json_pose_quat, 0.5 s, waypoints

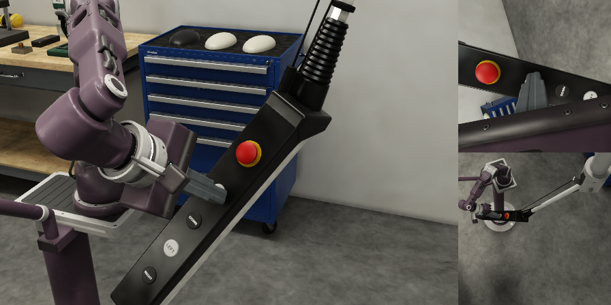R 431 -172 296, 30 69 -65, -7 -67 -74, 0. Camera 656 -703 653, -32 83 -45, 94 35 -1
{"arm": {"position": [0.431, -0.172, 0.296], "rotation": [0.397, -0.904, 0.095, -0.126], "gripper": 0.000}}

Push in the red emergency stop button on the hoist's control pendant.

{"arm": {"position": [0.428, -0.189, 0.307], "rotation": [0.397, -0.904, 0.094, -0.124]}}
